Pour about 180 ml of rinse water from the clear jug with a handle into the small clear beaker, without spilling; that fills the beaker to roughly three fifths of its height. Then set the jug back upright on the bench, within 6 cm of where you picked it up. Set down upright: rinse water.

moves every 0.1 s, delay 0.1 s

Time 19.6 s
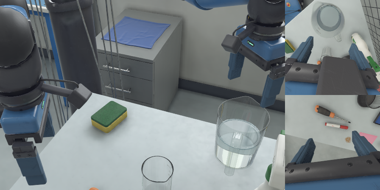C539 R459609346500600500507500400094e430573417 L559606386500600500541500409094e531573456

hold
L499501500500501499500
L499502499499502498495
L498505498498503495500
L496508497498505491489
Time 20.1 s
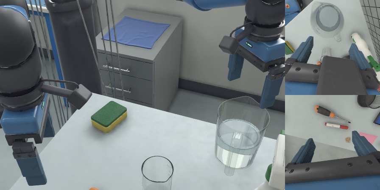C539 R459609346500600500507500400094e430573417 L558608385504600498538497408094e529574457

L493511496498508489500
L491513495498509487482
L491514494498510486500
L491514493498511486492
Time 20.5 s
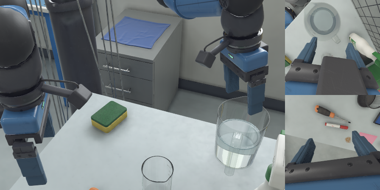C539 R459609346500600500507500400094e430573417 L555613383522597493524488404076e522581460

R500499501 L490513494499511486500
L490513494500511486492
L490513494501512487500
L490513494502512487492
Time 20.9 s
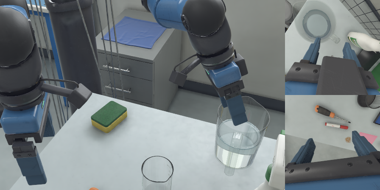C539 R459608346500600500507500400094e430573417 L551619381538592488507484401060e516586463

L490513494503511487500
L490512494503511487493
L491512495504512488500
L491513495505512488494
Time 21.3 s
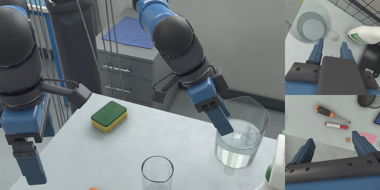C539 R459608346500600500507500400094e430573417 L547624378553583483486489402045e509589466

L493513495505511488500
L493514495506511488496
L495513496506511489500
L496512497505509491500
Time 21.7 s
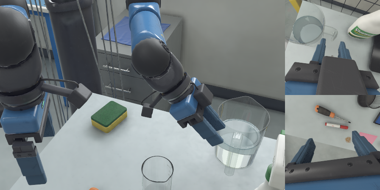C539 R459608346500600500507500400094e430573417 L543630376564574480468502405035e505590467

L498510498504506493500
L499506498503504496500
L500503499502503498500
L500501500501501499503
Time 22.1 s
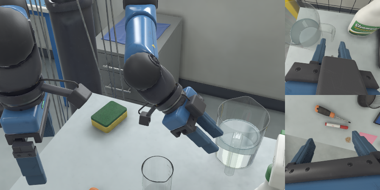C539 R459608346500600500507500400094e430573417 L543634375569569478460510409035e503591467

hold
hold
hold
L500500500500500500503
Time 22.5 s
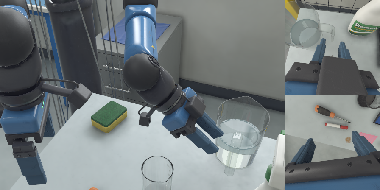C539 R459608346500600500507500400094e430573417 L543634375569569478460511409038e503590467

L500500500500500500496
hold
hold
L502502500500500500496
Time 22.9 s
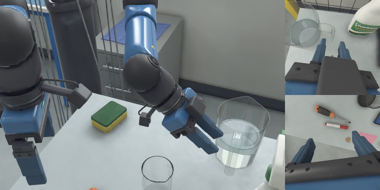C539 R459608346500600500507500400094e430573417 L543635374569569478460511409034e503590467

L505505499
L511510497
L515514496
L517517495
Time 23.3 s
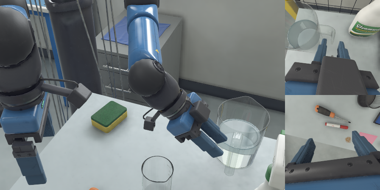C539 R459608346500600500507500400094e430573417 L546638373569569478460511409030e504589466

R500500500 L518517495
L516515496
L512512497
L509508497
